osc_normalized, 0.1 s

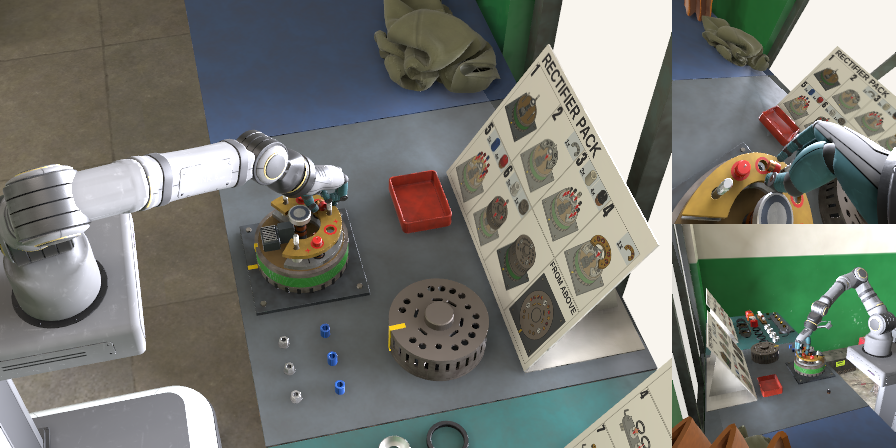R 490 19 110, -2 14 -99, 99 17 0, 10, tips 13 24 105, 13 56 106, 5 37 61. Base. Camera 315 -1001 1279, 12 64 -76, 98 -21 -2

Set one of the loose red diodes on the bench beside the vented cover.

[0.001, 0.001, -0.006, 0.000, 0.000, 0.000, 0.75, 0.002, 0.012, -0.001, 0.000, -0.012, 0.000, 0.000, 0.000, 0.000, 0.000, 0.000, 0.000]
